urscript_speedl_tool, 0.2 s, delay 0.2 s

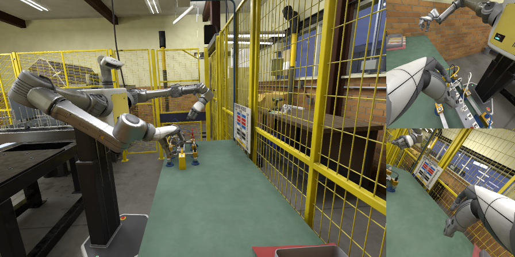R -70 256 750, 40 88 27, 73 -48 49, 12, tips 16 31 122, 18 71 123, 7 47 80, -11 44 71. L -49 240 1387, -59 80 14, 17 -5 98, 12, tips 16 -30 122, 18 -71 124, 7 -47 80, -11 -43 71. Base. Camera 1369, -1 22 98, 100 4 0

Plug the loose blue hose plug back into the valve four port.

speedl(in_tool([0.000, 0.000, 0.000, 0.00, 0.00, 0.00]), a=5) # right
rq_move(224) # right
set_thumb([0.000, 0.000, 0.000]) # right
set_index([0.000, 0.000, 0.000]) # right
set_middle([0.000, 0.000, 0.000]) # right
set_ring([0.000, 0.000, 0.000]) # right
speedl(in_tool([-0.142, 0.179, 0.015, 0.11, -0.38, -0.44]), a=5) # left
rq_move(225) # left
set_thumb([0.000, 0.000, 0.000]) # left
set_index([0.000, 0.000, 0.000]) # left
set_middle([0.000, 0.000, 0.000]) # left
set_ring([0.000, 0.000, 0.000]) # left
set_base([0.000, 0.000, 0.00])
